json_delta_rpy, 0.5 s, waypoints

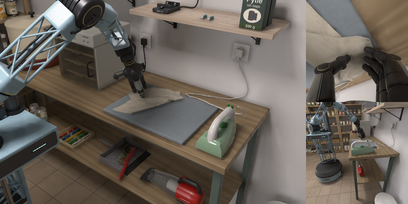R 108 800 907, 10 32 -94, -76 63 13, 35, tips 0 -30 176, 30 27 177, 0 28 178, -30 28 178. Camera 965 -274 1631, -51 70 -50, 81 59 0

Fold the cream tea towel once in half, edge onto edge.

{"arm": {"position": {"x": 1.6, "y": 0.0, "z": -4.7}, "rotation": {"roll": 0.6, "pitch": 2.5, "yaw": -0.2}, "thumb": {"thumb_x": 0.0, "thumb_y": -0.1, "thumb_z": 0.0}, "index": {"index_x": 0.0, "index_y": 1.3, "index_z": 0.9}, "middle": {"middle_x": 0.0, "middle_y": 0.3, "middle_z": -0.1}, "ring": {"ring_x": 0.0, "ring_y": 0.6, "ring_z": -0.1}}}
